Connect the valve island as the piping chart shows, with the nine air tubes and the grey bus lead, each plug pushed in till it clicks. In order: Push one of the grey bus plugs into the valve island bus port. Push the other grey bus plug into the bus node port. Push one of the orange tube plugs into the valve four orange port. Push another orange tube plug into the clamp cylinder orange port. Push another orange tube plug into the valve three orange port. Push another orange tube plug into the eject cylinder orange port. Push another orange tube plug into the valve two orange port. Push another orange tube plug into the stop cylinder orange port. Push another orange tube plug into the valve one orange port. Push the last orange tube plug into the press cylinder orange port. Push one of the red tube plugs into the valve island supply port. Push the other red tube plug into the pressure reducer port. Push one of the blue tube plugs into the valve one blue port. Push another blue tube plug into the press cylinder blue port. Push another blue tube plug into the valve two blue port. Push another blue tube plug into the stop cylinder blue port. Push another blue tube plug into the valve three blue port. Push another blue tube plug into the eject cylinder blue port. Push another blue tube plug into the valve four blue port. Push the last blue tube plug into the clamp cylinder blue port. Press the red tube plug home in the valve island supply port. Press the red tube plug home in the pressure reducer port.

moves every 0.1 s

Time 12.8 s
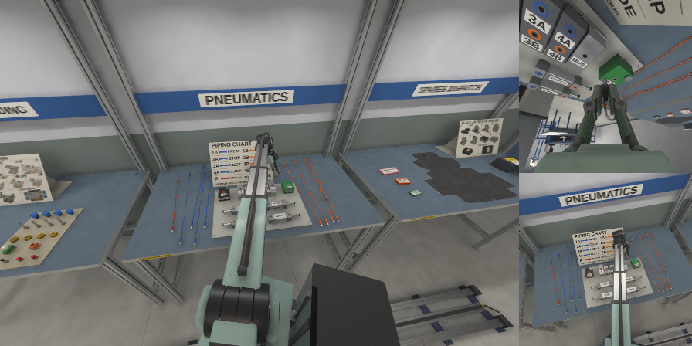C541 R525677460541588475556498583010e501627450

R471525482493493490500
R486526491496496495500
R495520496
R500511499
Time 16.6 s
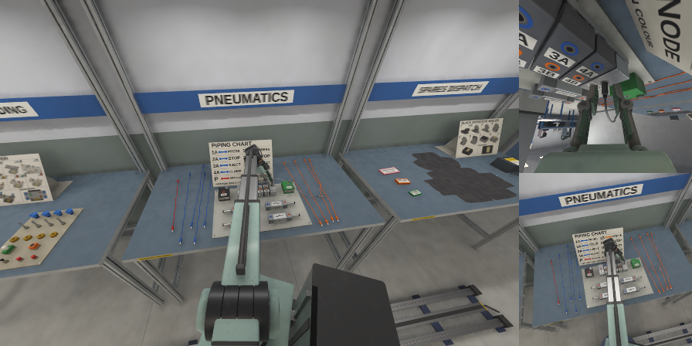C541 R517691456550582472550499587025e489643448

R475460514
R473453515501496502500
R478453513502490504500
R492462508503482508500
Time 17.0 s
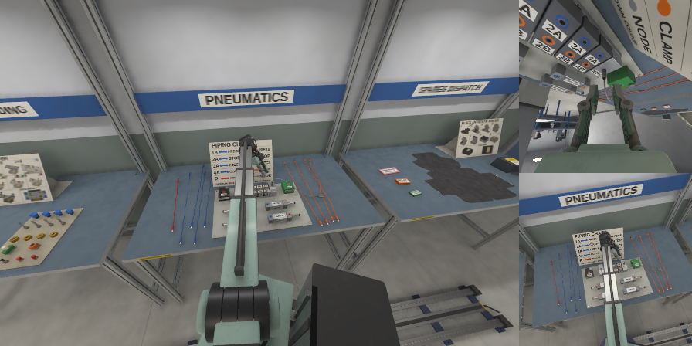C541 R508675461549584477544499590024e482629451

R506475501504474511500
R518489496504470513500
R524496494503468514500
R526500494502467514500
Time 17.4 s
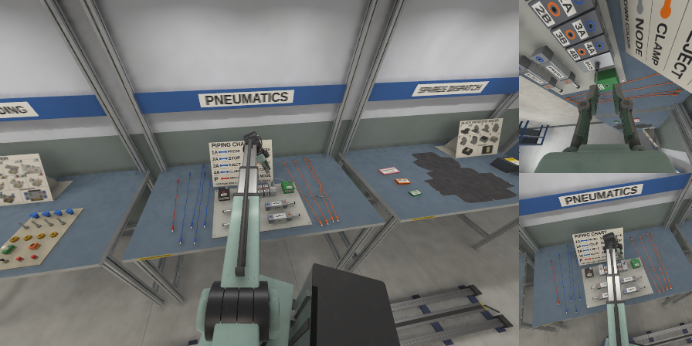C541 R514671460540591496510500599024e489620440

R527501494501467515500
R528502494499467515500
R529503494498467514500
R529504494496467514500
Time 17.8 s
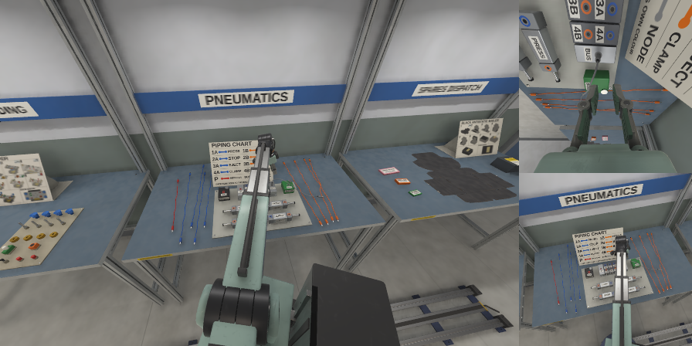C541 R524672458523597507471499596024e505618431

R529505494495467514500
R529505494493467513500
R528505493492467512500
R528506493491467511500
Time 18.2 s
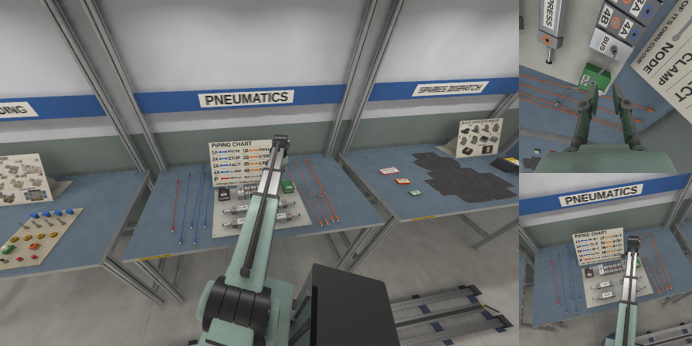C541 R533673456505600505436499577024e523618429

R528507493490467511500
R528508494488467510500
R528509495487468508500
R527509495487468507500
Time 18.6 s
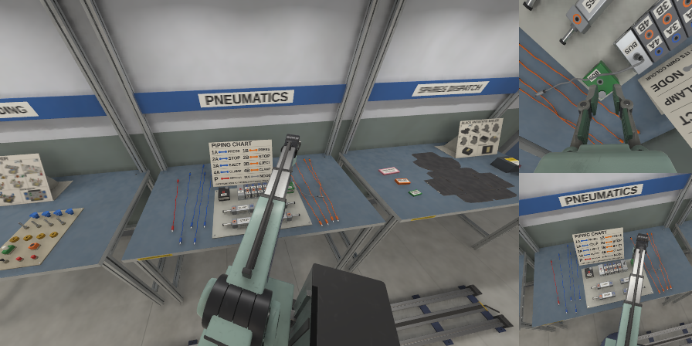C541 R543676454494599491412499547024e537620435

R526509495486467505500
R526510495486467504500
R527512495485467503500
R527512494485468501500
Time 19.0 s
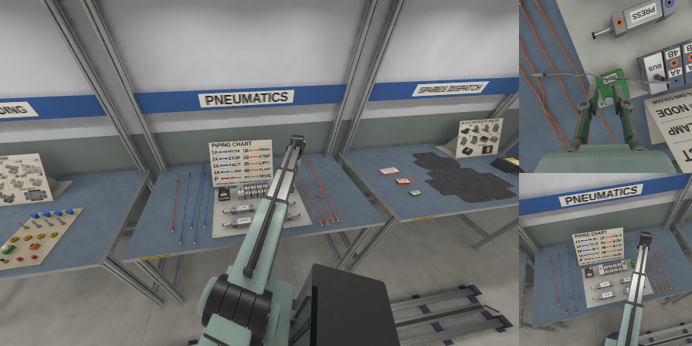C541 R553680452497596472400499510024e545624443

R526512494485467500500
R525512493485467498500
R525512494485467497500
R525512494485467495500
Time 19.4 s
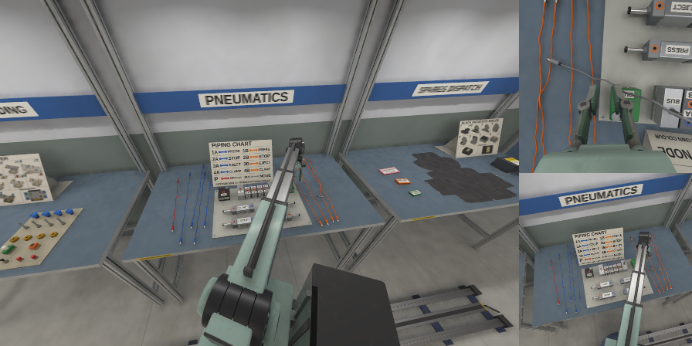C541 R562684450512589457404499471024e546631450

R524511495486467494500
R523512494487467493500
R523512494488467491500
R523512494489467490500
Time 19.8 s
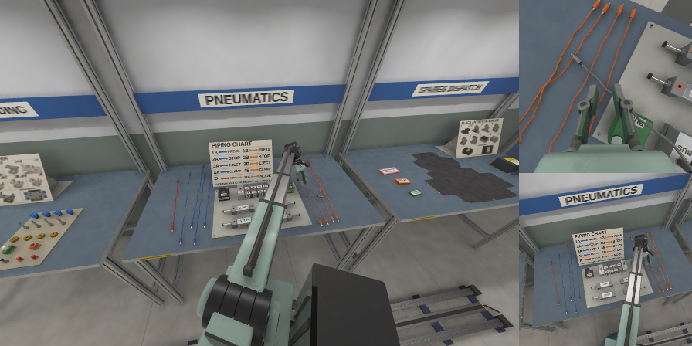C541 R570688448538580454423500436024e542639451

R524513493490467489500
R524513493491467488500
R524513492492467487500
R523512493493469487500
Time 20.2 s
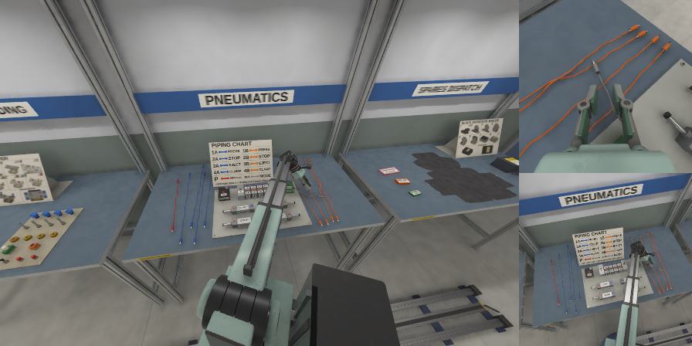C541 R579692445564568465453500412025e535649442

R521511494495471488500
R517509495497476490500
R512507495498482492500
R508505497499488494500
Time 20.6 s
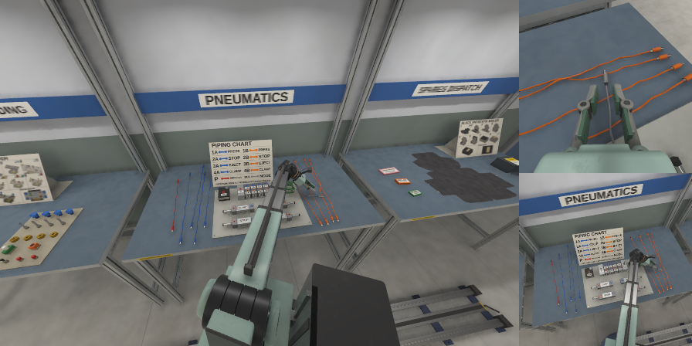C541 R584695444579559482478499402024e532657431

hold
hold
hold
hold
R510510497500500501500
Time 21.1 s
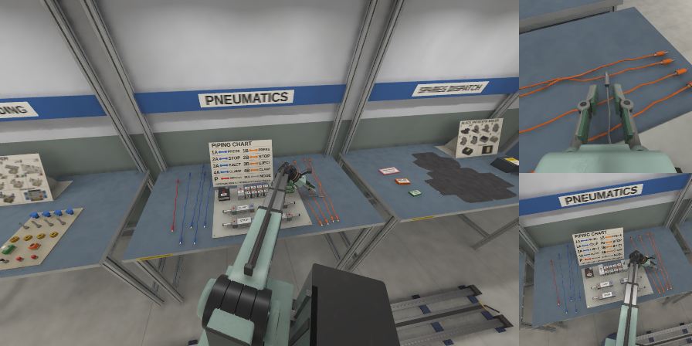C541 R585696443581557485482500402024e532659428

R520520495501501501500
R528528493
R528529494500501501500
R522526495
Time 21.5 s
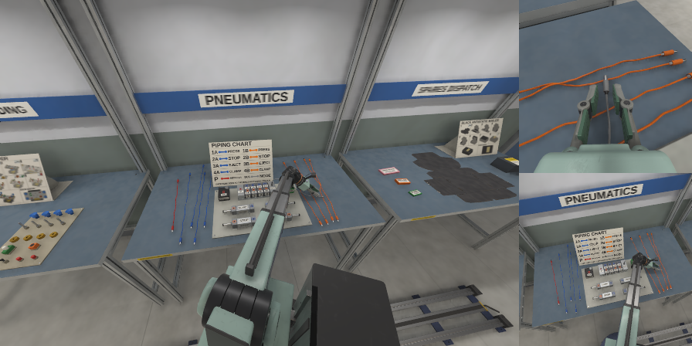C541 R593704442580558484481500402025e539665427

R515520496500500499500
R507512498500500499500
hold
R502504499
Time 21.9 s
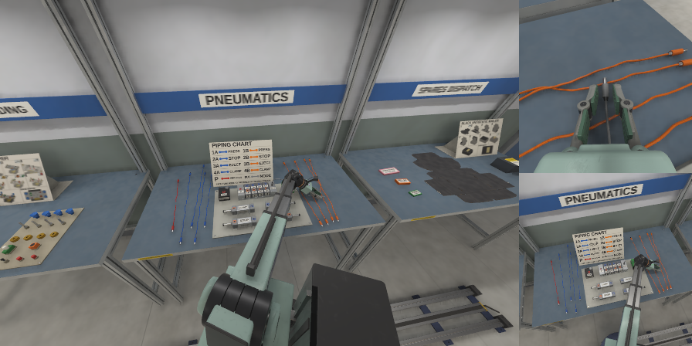C541 R596708441581557484481500402025e542669427

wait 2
R502504499500500501490
R502504499500500501490
R502504499500500501490
R502504500500500500482
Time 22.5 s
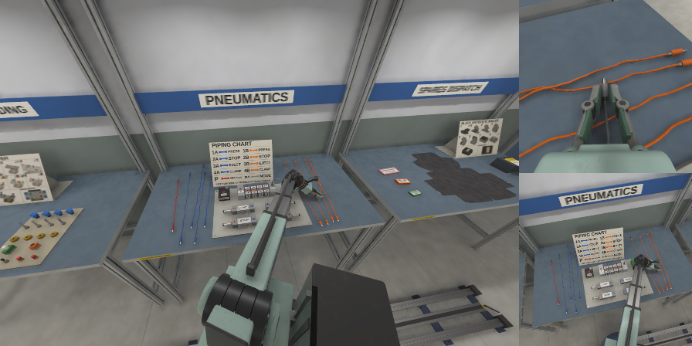C541 R596708441580557484481500402015e542669427

hold
hold
hold
hold
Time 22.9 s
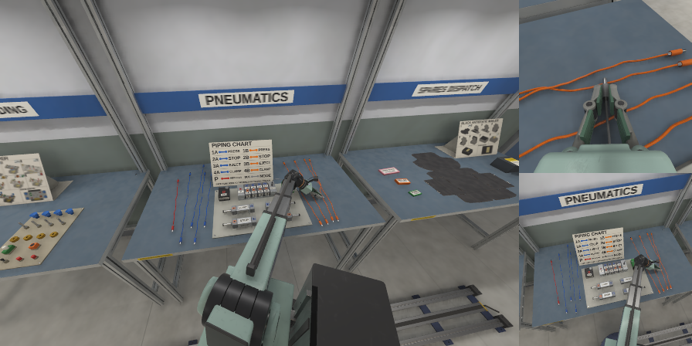C541 R596708441581557484481500402010e542669427

R501499501500500502500
R500490502501500504500
R496477503502503508500
R489464503503508513500
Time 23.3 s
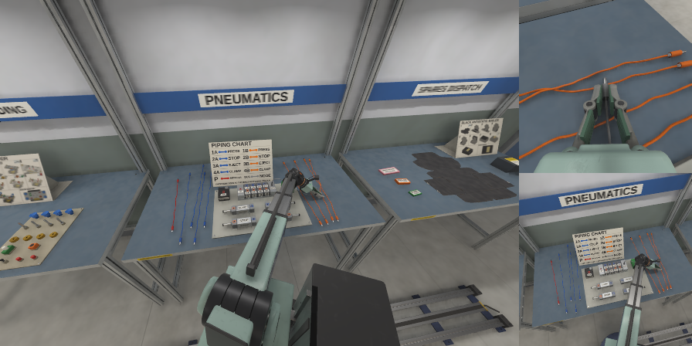C541 R596705441578560484480500402010e543665427

R483459504505515518500
R480463506507521520500
R479468507508526520500
R479472508509528520500
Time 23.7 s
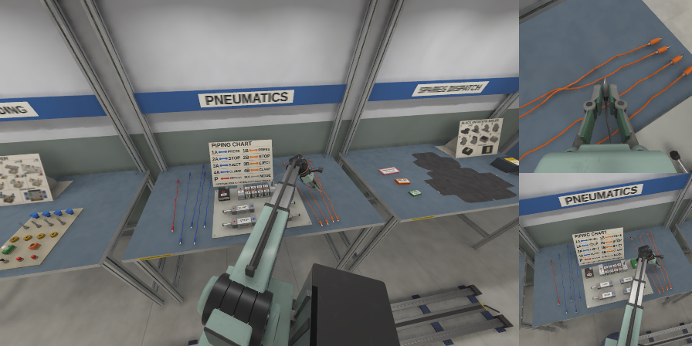C541 R590692443559577475459501409010e547646433

R478475508510529519500
R478477507511529518500
R477478507513529516500
R478479507514529515500
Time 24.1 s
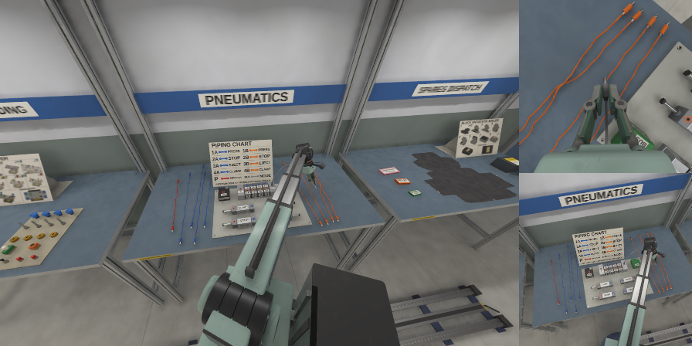C541 R582684445531590470431500428010e554632438

R478480507515529513500
R478481508516529512500
R478482508518529510500
R478482507519529509500
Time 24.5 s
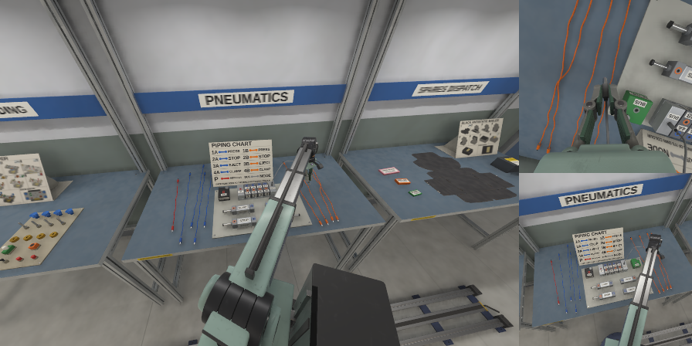C541 R575677448509598482411500455010e559622435

R477484506519529507500
R476485505519529506500
R475487505520528504500
R475489505520528502500
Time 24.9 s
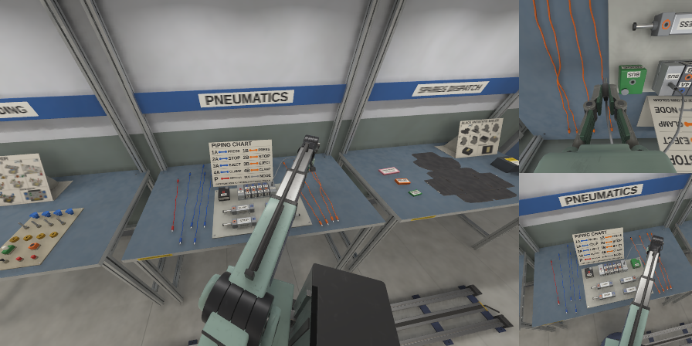C541 R566672450499600503401499489010e556617425

R475494505521528500500
R475498505520529498500
R475502504520529497500
R474505503520529495500
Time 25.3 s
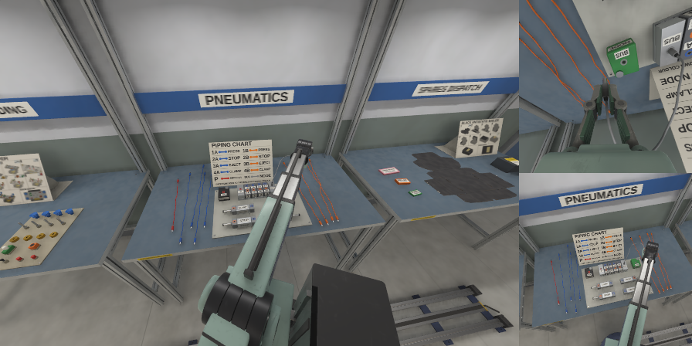C541 R559671451504597524402500519010e544617414

R474510503519529493500
R475516503519529491500
R477523503516526491500
R481532502513521492500
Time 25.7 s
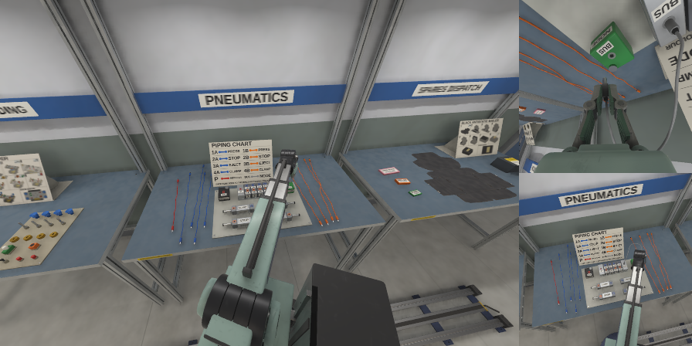C541 R549676452526587541416500554010e526626405

R486533502509514494500
R493530501
R497521500
hold
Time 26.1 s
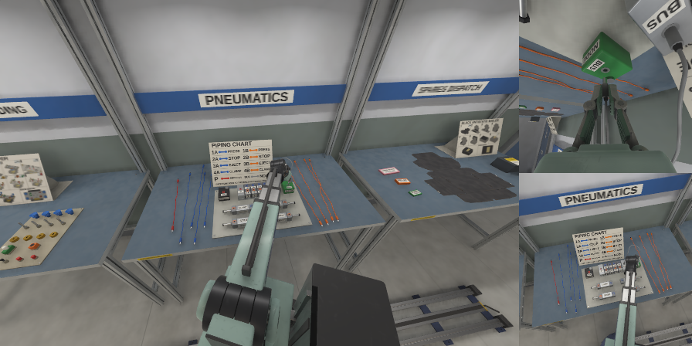C541 R546686453536582544423499564010e519637404

hold
hold
hold
R500503501
R500507502
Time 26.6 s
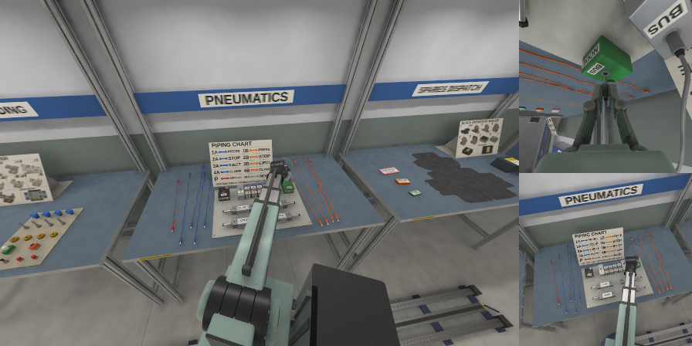C541 R545687453536582544423499564010e519638404

R500509502
R500509501
R500509500
R501508499
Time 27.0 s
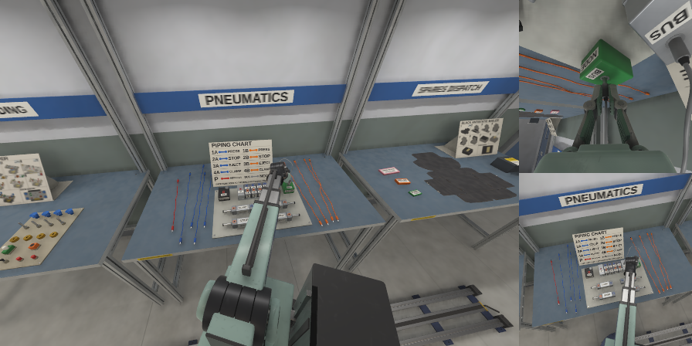C541 R545690453536582544423499564010e519641404

hold
hold
hold
R500502500
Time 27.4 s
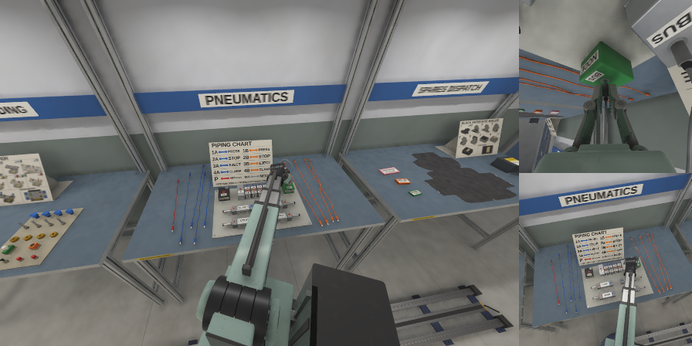C541 R546691453536582545423499564010e519642404

hold
R500504500
R501507499
R500510499
R500511499
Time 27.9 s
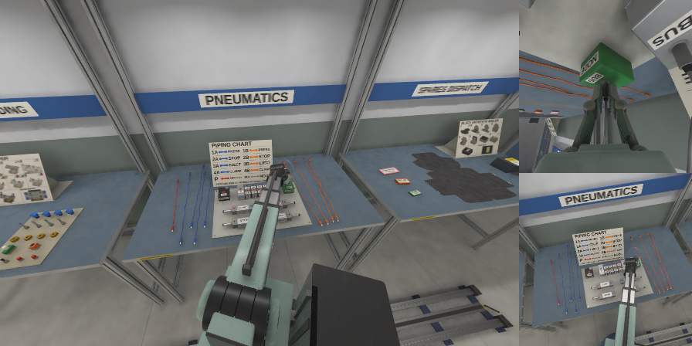C541 R546692454536581545423499564010e519643404

R500511500
hold
R500503500
R501499500
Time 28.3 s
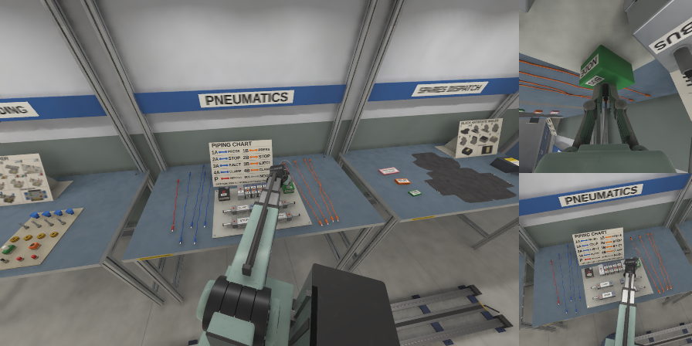C541 R546693454537581545423499564010e519644404

R501498500
hold
hold
R500498500500500500515
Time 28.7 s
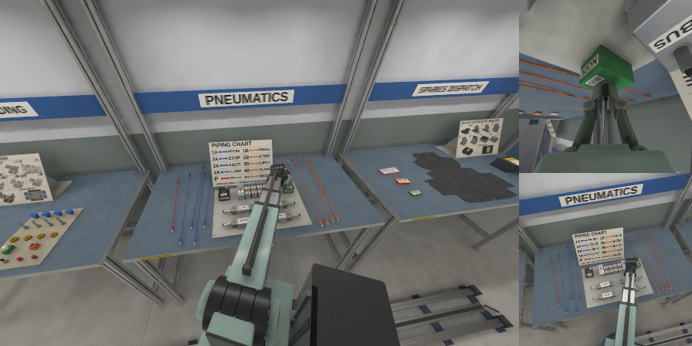C541 R546693453536582544423499564010e519643404

R500498500500500500514
hold
hold
R499497498
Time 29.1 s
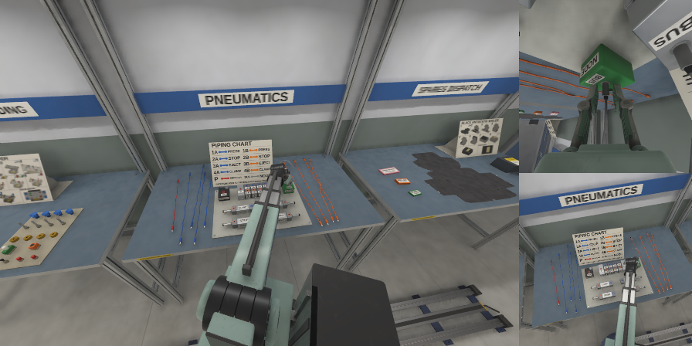C541 R546693453536582544423499564024e519643405

R495488493
R490475486
R484460478
R483451473499502501500
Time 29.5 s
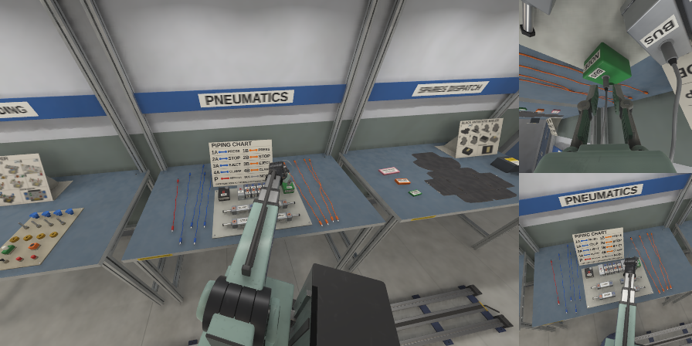C541 R543686449536582544423499564024e517637400

R492450473495508504500
R505457478491515509500
R521471488488521514500
R533484497486525517500
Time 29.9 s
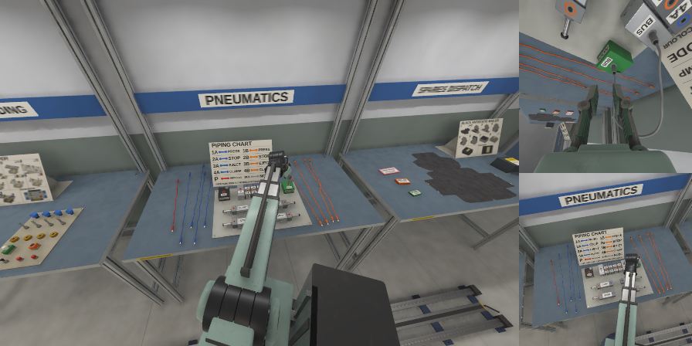C541 R543670441534588533433498574024e518621399

R538494505486527519500
R538499512487529521500
R534502519489529521500
R529505525491529522500
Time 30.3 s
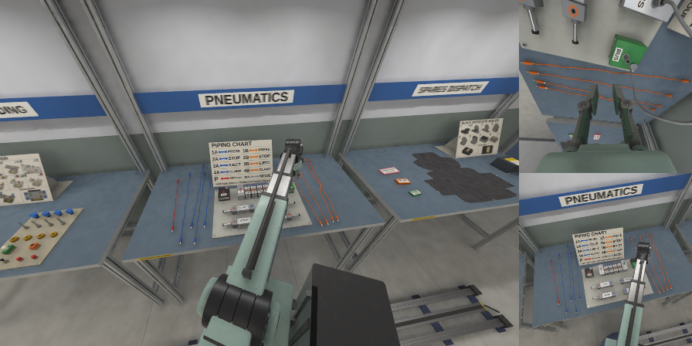C541 R555669444518598510461498592024e537615416

R522507532493529522500
R516508537495529522500
R509509541498529522500
R506511544500529522500
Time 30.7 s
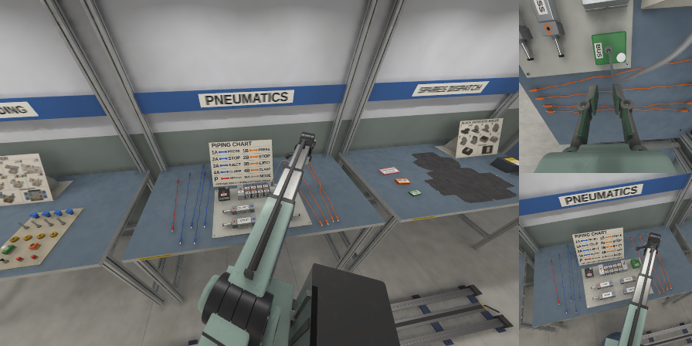C541 R561671456493600501496499600024e556616433

R502513546502530522500
R499515547503530521500
R497517547506530521500
R495519547508530520500
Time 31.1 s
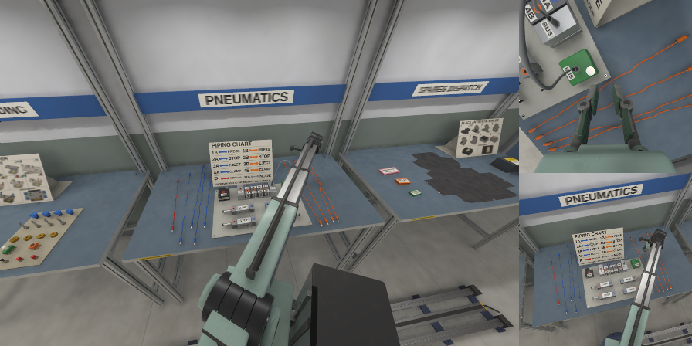C541 R561676472470595511531499595024e568623444

R496520546510530519500
R496520546511530518500
R495521546513530518500
R494522546515531516500
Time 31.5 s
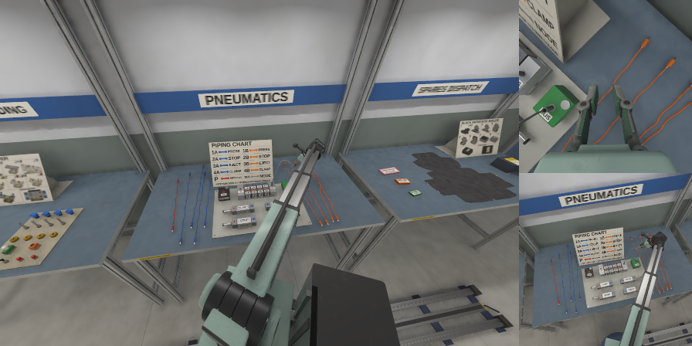C541 R560683489458584534563500578024e573634447

R494523546516531515500
R494523545517530513500
R494521542517528510500
R494519536515525508500
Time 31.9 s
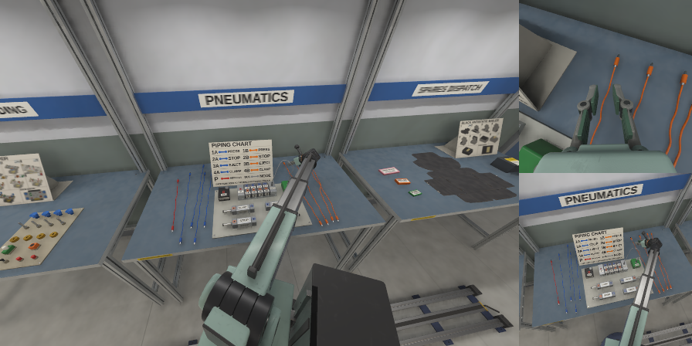C541 R558691505462568563586500551024e569650446

R494514527512519505500
R495511518509513503500
R497506510506507501500
hold
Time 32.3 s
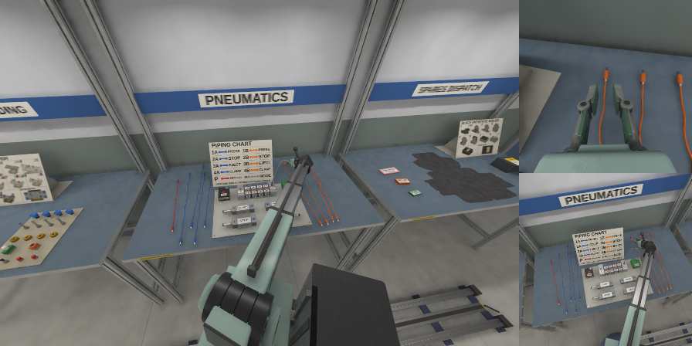C541 R556695512471558576594500535024e563658446

hold
hold
R496507509500502499500
R491514519499504499500
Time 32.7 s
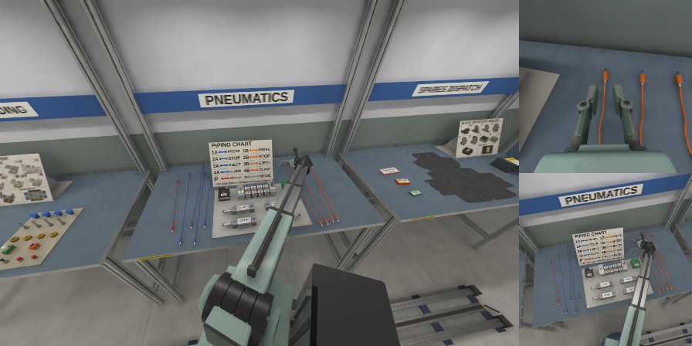C541 R556696513473557577594500533024e562659446

R488522528499506500500
R487524531499507500500
R489524528499506500500
R491521524500505500500
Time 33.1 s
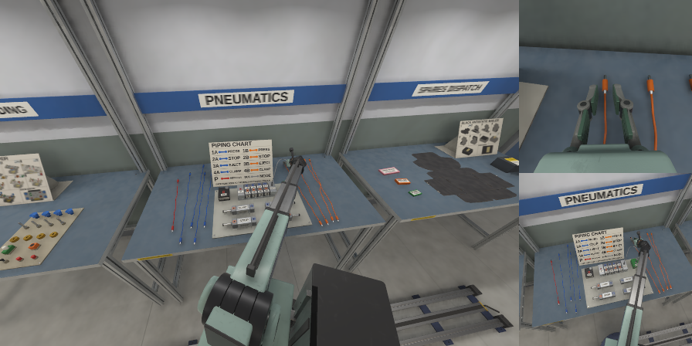C541 R552703523479558579596500526024e556666455

R494517517
R497513511501502500500
R498508505
hold
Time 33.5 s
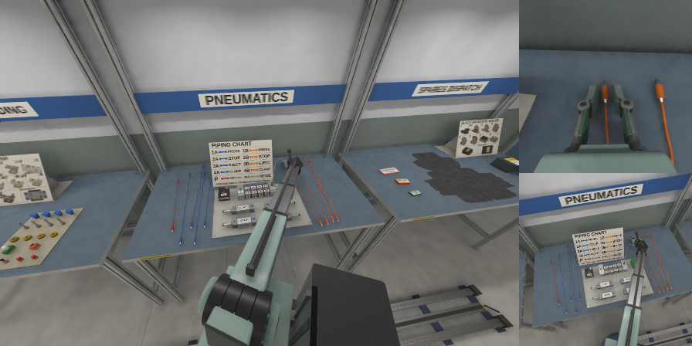C541 R550708528481558580597500523024e554670460

hold
hold
R499503501500500500476
hold
hold
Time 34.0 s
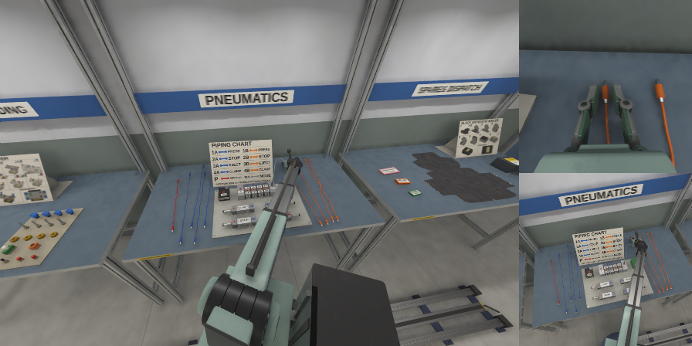C541 R550708528481557580597500523017e553670459

hold
R500503501
R500497500498499500500
R501488497496499499500
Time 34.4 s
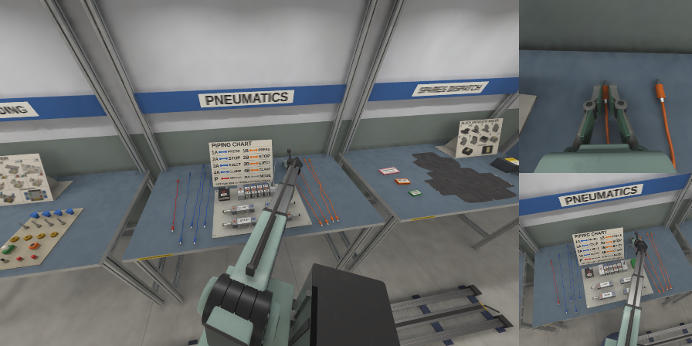C541 R550708528481557580597500523010e553670459

R503475489492499498500
R506462476489497497500
R511456462486494496500
R514456449484492495500
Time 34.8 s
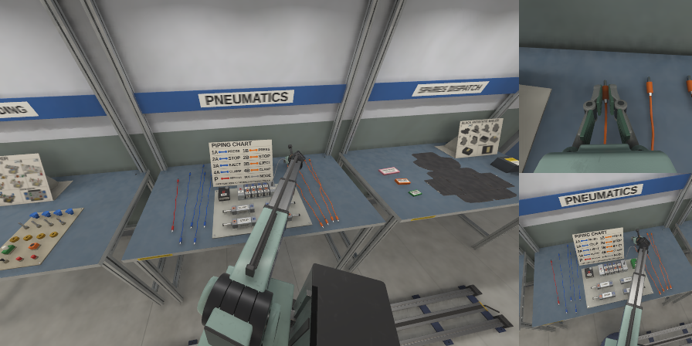C541 R552697521480567572596499527010e555656457

R516458439483490494500
R515461435483489494500
R514465432483489494500
R514468431484488493500
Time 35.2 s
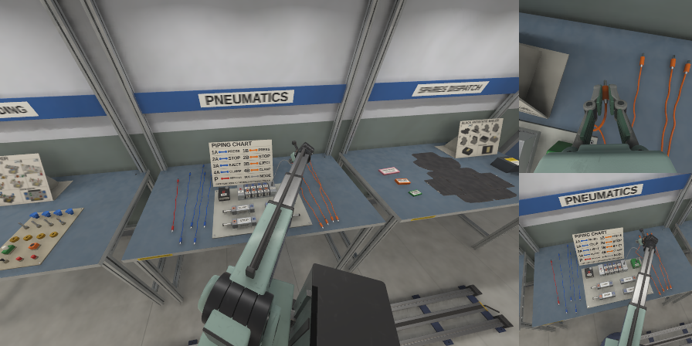C541 R557684500478581555593499538010e561636445

R511471429484488492500
R509473427483488492500
R504476426483488491500
R499478424482487490500
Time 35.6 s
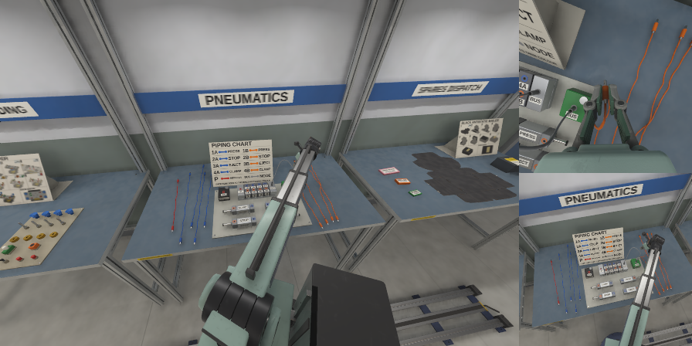C541 R560674475480591536586499551010e562623432

R491482424482486488500
R481486426481485486500
R467490434480485484500
R453492445479485483500
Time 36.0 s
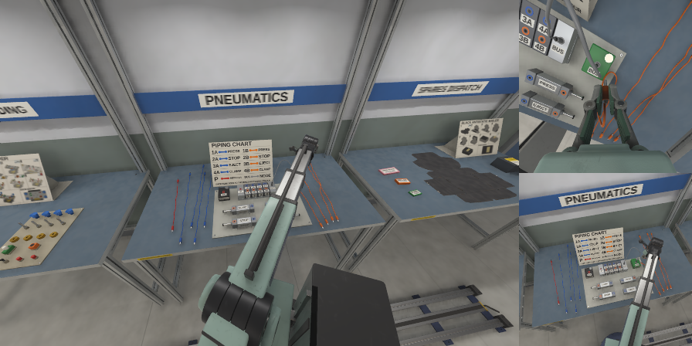C541 R557669452489598516578498563010e551614419

R441495460479485481500
R433498473480485480500
R428503486481486478500
R427508497481487478500
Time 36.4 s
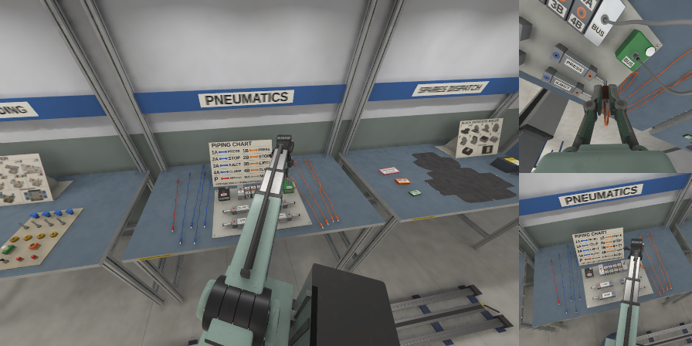C541 R534667438515598490564499577010e521614420

R431517511482488477500
R438527525484489477500
R452535531487491480500
R467540529490494485500
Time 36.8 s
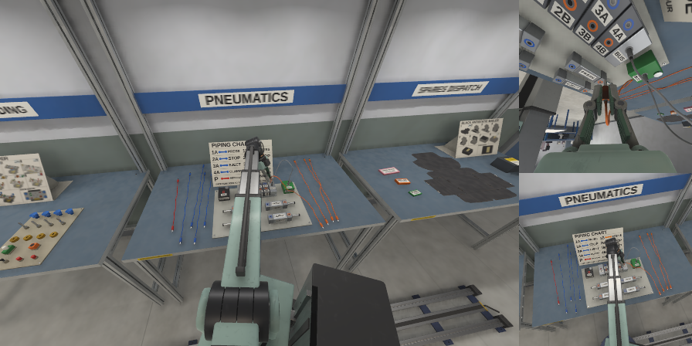C541 R514674442540588476554499584010e488626434

R482538519494496492500
R492532509
R497521503500499499500
hold
